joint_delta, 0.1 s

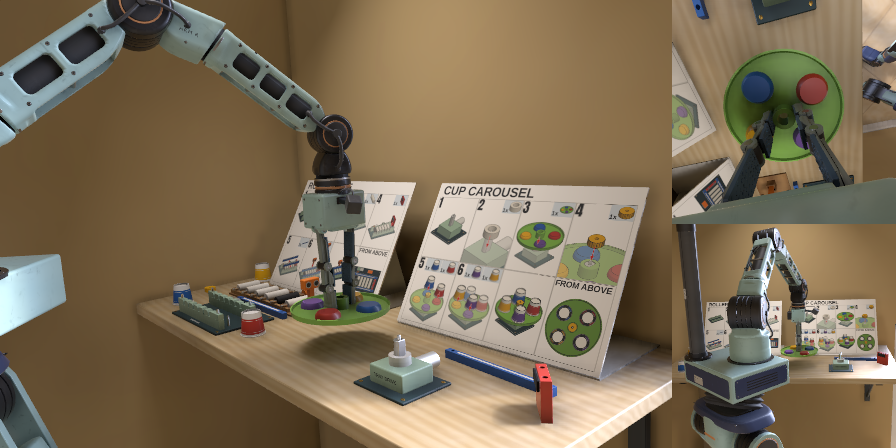R joints -37 49 -12 82 11 51 69, 531 287 900, -1 0 -100, -73 -68 1, 31. Torso joints 392. Base. Camera 616 -730 1171, -8 99 -14, 100 7 -7

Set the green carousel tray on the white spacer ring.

R551483538498460511334491
